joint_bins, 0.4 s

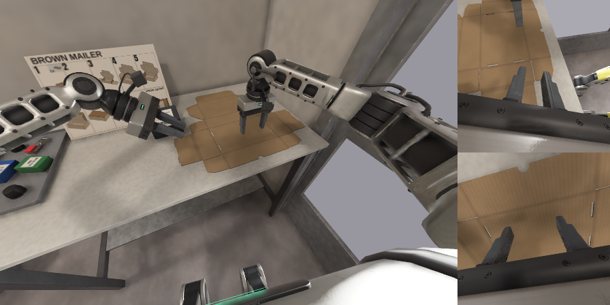R joints 75 33 -71 77 -104 97 -150, 533 -194 929, 0 0 -100, -19 98 0, 70. L joints 76 43 -77 92 120 -58 114, 483 49 1000, -1 -79 -61, -98 14 -16, 26. Torso joints 411. Base. Head -12 48. Camera 117 -16 1282, 66 -14 -74, -21 -98 0

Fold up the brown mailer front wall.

128 127 128 127 128 128 128 162 112 139 132 131 135 151 139 43 128 128 128 128 128 128
